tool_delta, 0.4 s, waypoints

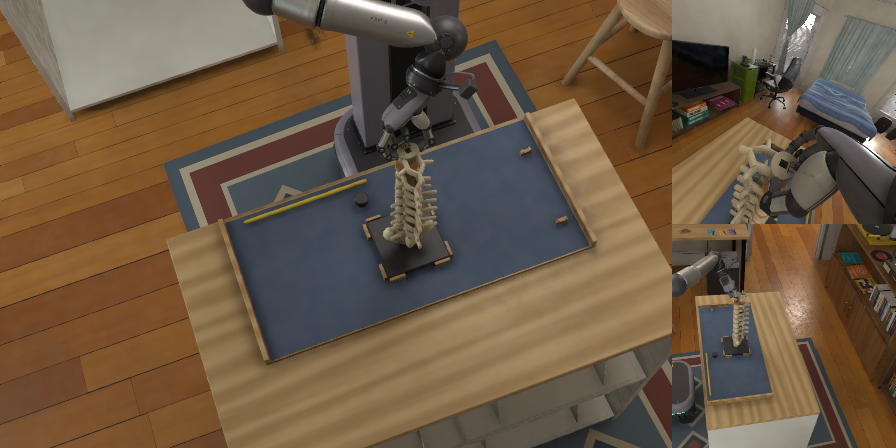R 24 1319 750, 15 86 -48, -94 -2 -33, 20, tips 13 18 90, 14 62 92, 5 38 53, -8 37 47. Base. Camera 2475, -7 90 43, 100 7 0

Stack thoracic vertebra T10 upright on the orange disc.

R492501512500500500485t501512496i501489496m500500500r500500499 B500500500
